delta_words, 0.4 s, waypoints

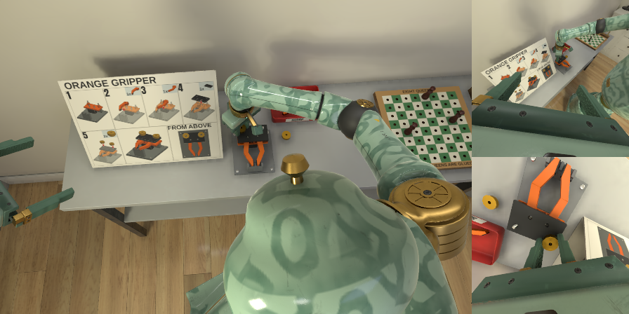R 11 911 468, 0 100 0, -74 0 -67, 28. L -330 527 194, 55 57 60, 67 13 -73, 110. Base. Camera 993, -1 93 38, 100 1 0

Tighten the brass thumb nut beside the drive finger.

R right 0 cw 50 tipleft 1 close 12 L right 0 B500500500
